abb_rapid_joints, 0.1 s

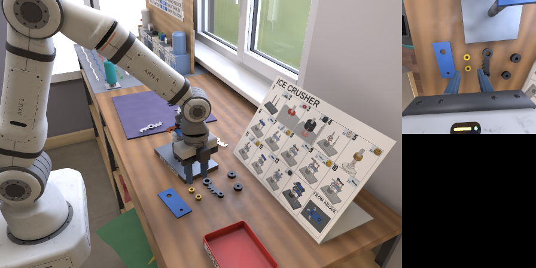R joints 9 15 120 0 45 -113, 485 -69 77, 1 0 -100, 97 25 1, 38. Torso joints 405. Camera 266 -694 643, 29 79 -54, 94 -35 0
MoveAbsJ [9.1,14.7,119.9,-0.2,44.8,-113.2], vmax, fine, tool0;
g_MoveTo 37.7;
Set_torso [405.0];

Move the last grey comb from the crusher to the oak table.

MoveAbsJ [7.1,10.5,116.6,-0.1,52.2,-111.3], vmax, fine, tool0;
